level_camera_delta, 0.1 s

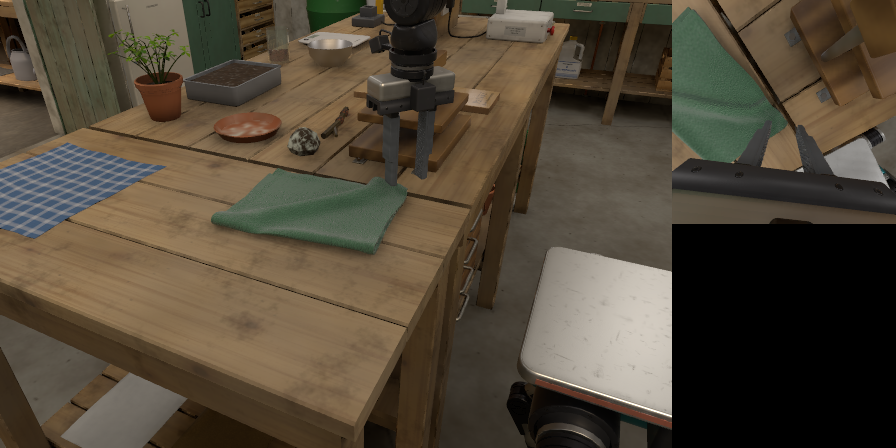R 110 386 775, 0 100 0, 92 0 40, 46. Camera 1280, -1 53 85, 100 2 0

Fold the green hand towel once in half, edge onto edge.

R496481504501494501500
